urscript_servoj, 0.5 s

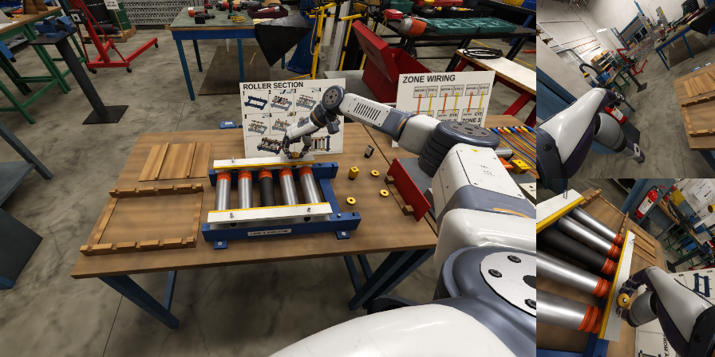R joints 69 57 -75 63 114 -62 -63, 620 -397 134, 0 0 -100, 54 84 0, 22, tips 15 28 124, 24 64 125, 7 66 125, -10 41 57, -21 40 52. L joints 102 97 -62 129 81 -70 35, 441 396 484, 42 0 -91, -91 0 -42, 96, tips 15 12 123, 21 -106 124, 4 -106 125, -13 -107 122, -28 -104 102. Torso joints 789. Base. Camera 121 -36 651, 61 -31 -72, -45 -89 0
servoj([1.2081, 0.9998, -1.3108, 1.0994, 1.9938, -1.0863, -1.0971]) # right
rq_move(196) # right
set_thumb([0.015, 0.028, 0.124]) # right
set_index([0.024, 0.064, 0.125]) # right
set_middle([0.007, 0.066, 0.125]) # right
set_ring([-0.010, 0.041, 0.057]) # right
set_little([-0.021, 0.040, 0.052]) # right
servoj([1.7753, 1.6993, -1.0737, 2.2467, 1.4101, -1.2148, 0.6030]) # left
rq_move(0) # left
set_thumb([0.015, 0.012, 0.123]) # left
set_index([0.021, -0.106, 0.124]) # left
set_middle([0.004, -0.106, 0.125]) # left
set_ring([-0.013, -0.107, 0.122]) # left
set_little([-0.028, -0.104, 0.102]) # left
set_torso([0.789])
set_base([0.000, 0.000, 0.0000])

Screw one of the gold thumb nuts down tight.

servoj([1.3042, 1.1459, -1.5250, 1.4765, 1.4361, -0.7207, 0.0740]) # right
rq_move(237) # right
set_thumb([0.017, 0.055, 0.114]) # right
set_index([0.022, 0.051, 0.121]) # right
set_middle([0.006, 0.051, 0.119]) # right
set_ring([-0.010, 0.042, 0.056]) # right
set_little([-0.021, 0.041, 0.051]) # right
servoj([1.7780, 1.6934, -1.0688, 2.2430, 1.4120, -1.2232, 0.6028]) # left
set_torso([0.787])
